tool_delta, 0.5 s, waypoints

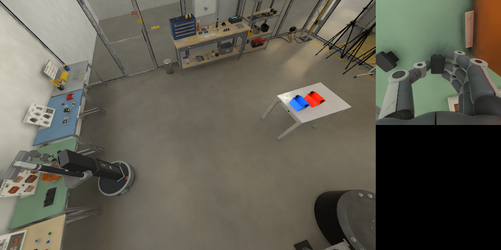R -2244 1747 498, 0 100 -4, 2 -4 -100, 28, tips 0 -28 175, 30 20 177, 0 23 178, -30 21 178. Base. Camera 2584, -8 86 50, 100 9 0

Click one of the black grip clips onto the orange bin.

R509513406500501497485t500525490i500487495m500486495r500486495
